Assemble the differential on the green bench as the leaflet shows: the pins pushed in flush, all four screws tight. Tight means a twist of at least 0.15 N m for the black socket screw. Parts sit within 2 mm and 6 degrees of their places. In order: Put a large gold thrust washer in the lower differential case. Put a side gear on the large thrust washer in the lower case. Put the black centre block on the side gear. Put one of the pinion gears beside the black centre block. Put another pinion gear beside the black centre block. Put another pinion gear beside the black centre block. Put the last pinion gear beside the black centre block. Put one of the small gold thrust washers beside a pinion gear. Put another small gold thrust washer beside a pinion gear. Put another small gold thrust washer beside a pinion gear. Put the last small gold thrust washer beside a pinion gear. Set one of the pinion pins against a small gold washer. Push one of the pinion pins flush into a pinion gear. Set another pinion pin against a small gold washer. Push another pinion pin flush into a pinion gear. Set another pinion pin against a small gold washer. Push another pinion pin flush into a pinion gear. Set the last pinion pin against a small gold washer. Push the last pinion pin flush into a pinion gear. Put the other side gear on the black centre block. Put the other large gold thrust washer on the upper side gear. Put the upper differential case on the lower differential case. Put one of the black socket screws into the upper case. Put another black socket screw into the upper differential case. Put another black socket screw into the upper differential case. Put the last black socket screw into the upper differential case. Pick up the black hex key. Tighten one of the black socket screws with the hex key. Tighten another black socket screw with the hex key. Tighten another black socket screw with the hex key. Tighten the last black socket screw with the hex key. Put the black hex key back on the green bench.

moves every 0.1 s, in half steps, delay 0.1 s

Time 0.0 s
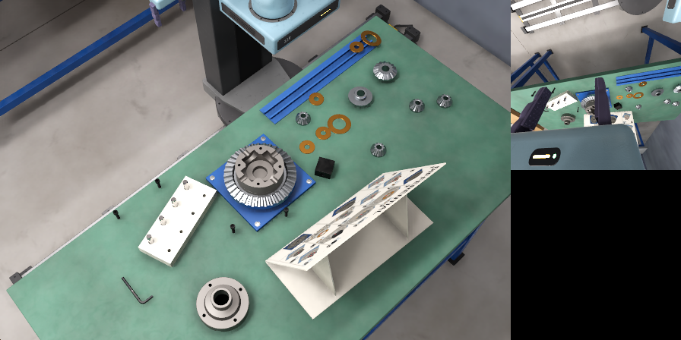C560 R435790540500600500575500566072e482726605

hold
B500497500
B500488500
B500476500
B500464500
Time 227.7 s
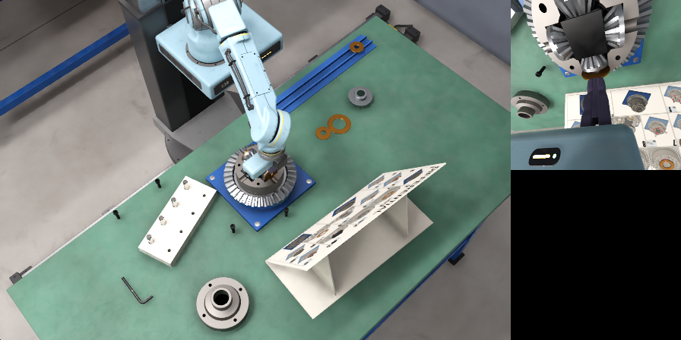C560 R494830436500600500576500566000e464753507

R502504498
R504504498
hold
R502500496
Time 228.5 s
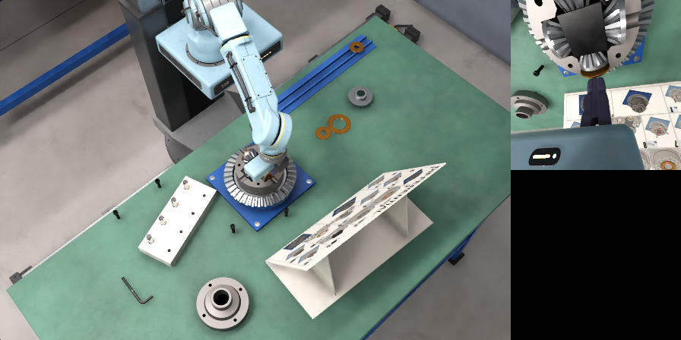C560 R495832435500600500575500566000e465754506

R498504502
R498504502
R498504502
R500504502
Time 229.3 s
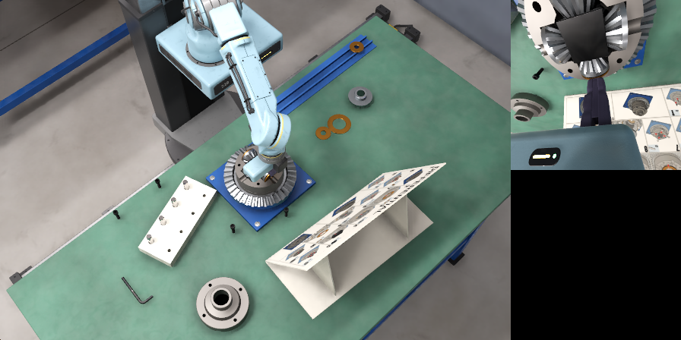C560 R494834436500600500575500566000e464754506

R500506500
R500506502
R500504502
R500506500
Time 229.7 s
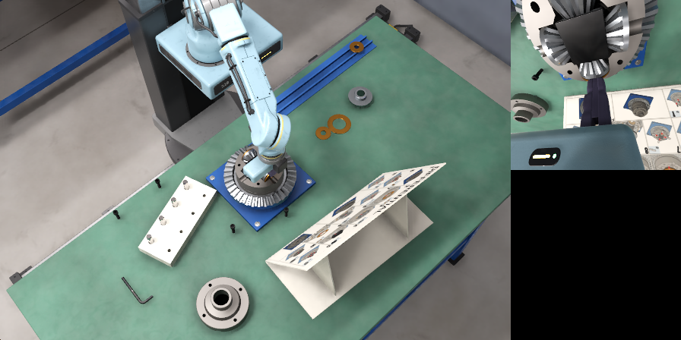C560 R494834436500600500575500566000e464754506

hold
hold
R500504502
hold
hold
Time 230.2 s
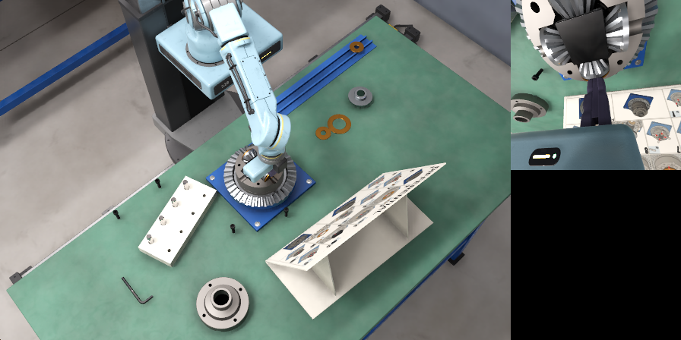C560 R494834436500600500575500566000e464754506

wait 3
R500494500500500500504
R500486500502500500514
R500476502502498500509
R500470502502496500516
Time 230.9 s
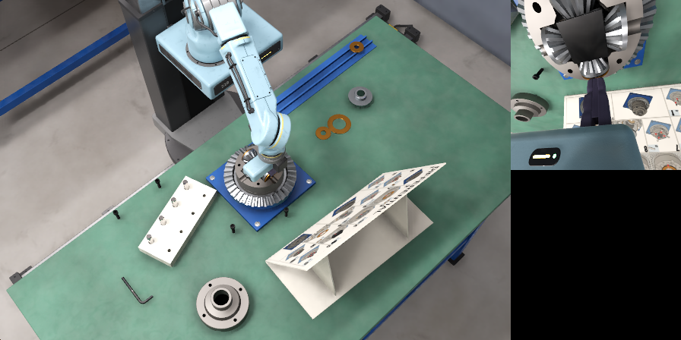C560 R494832436500600501575500566000e464753507

R508466507502490504500
R515470513504482506518
R521476521507476509500
R517478521507474511508
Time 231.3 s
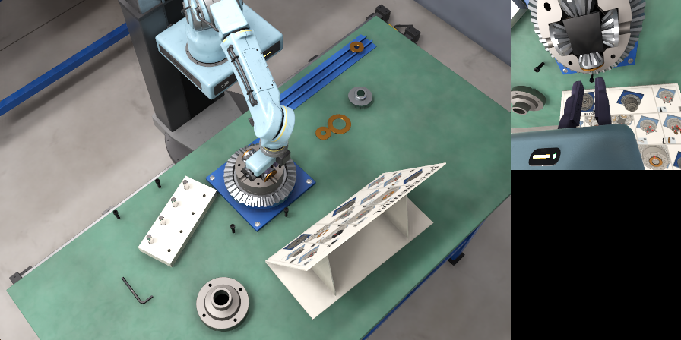C560 R496825438496600503568500573024e466752508

R518480523507472513500
R520480525509472513507
R520484527509472513500
R520492529507472513505
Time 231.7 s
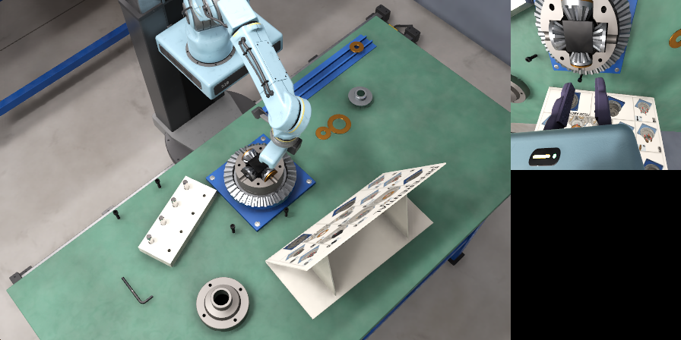C560 R500821443488599507554501584036e469752510

R522500532503472512500
R522506532501474514500
R518512533501474516500
R516518535499474518500
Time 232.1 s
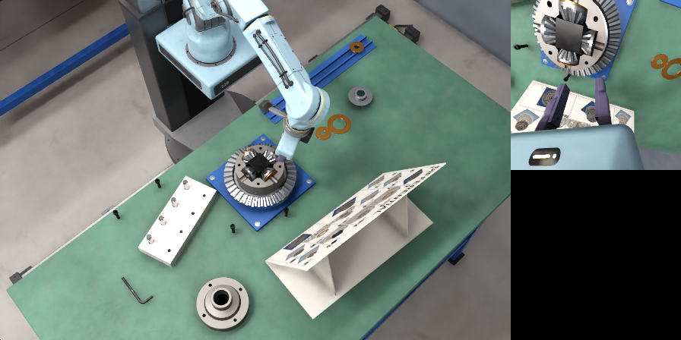C560 R505821450475597506532503595041e475750514

R516522535497474518500
R520524535497474518504
R518524535497474518500
R516524533497476518503
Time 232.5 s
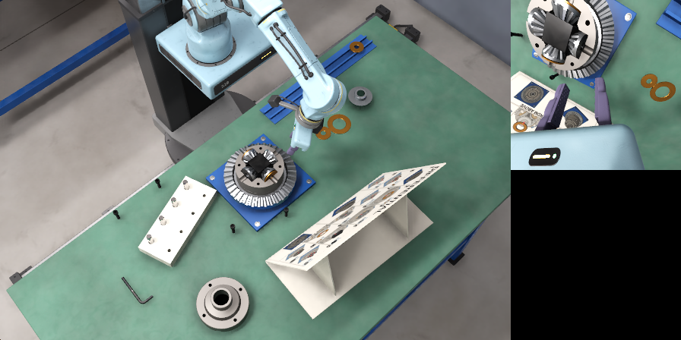C560 R509826458461592497512508599045e481749519

R516522533497476518500
R518520533497474518500
R518520535497474518500
R520520535497474518500
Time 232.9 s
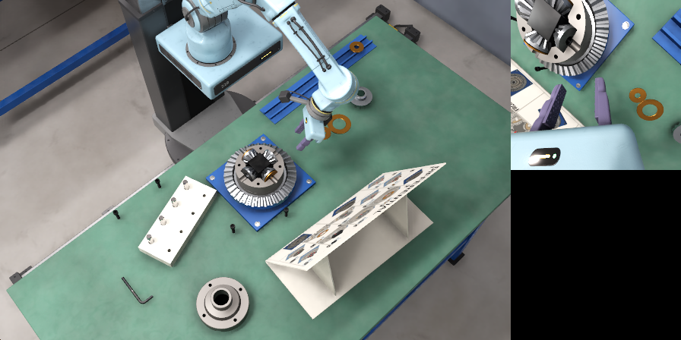C560 R512831465452587488493510599047e485749522

R522522536499474518500
R522524536499476518504
R522524534497476518500
R522524532497474518505
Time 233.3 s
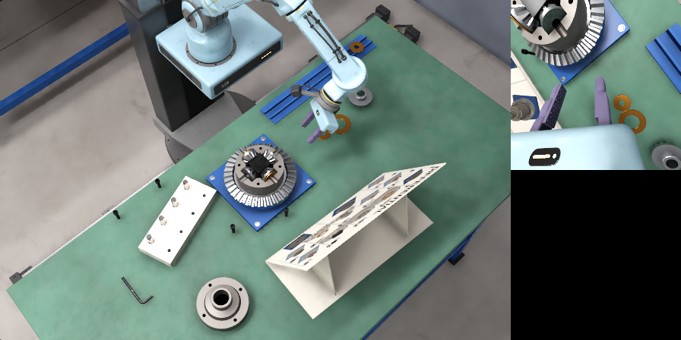C560 R517836474443578475471509595050e493750527

R522522532497474518500
R522522532497474518500
R522520534497474518500
R522522534497474518500
